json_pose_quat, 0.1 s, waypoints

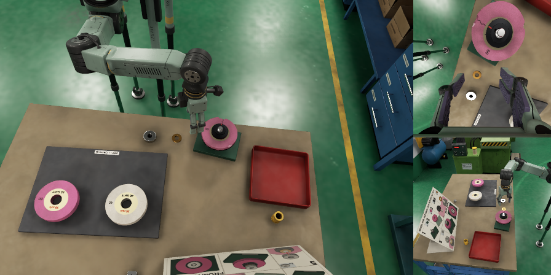R 592 440 145, -1 0 -100, 87 50 -1, 72. Camera 1104 543 951, -49 -5 -87, -22 97 7
{"arm": {"position": [0.592, 0.440, 0.145], "rotation": [0.002, -0.501, -0.866, 0.003], "gripper": 0.072}}

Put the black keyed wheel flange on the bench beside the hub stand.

{"arm": {"position": [0.584, 0.503, 0.150], "rotation": [0.001, -0.501, -0.866, 0.000]}}
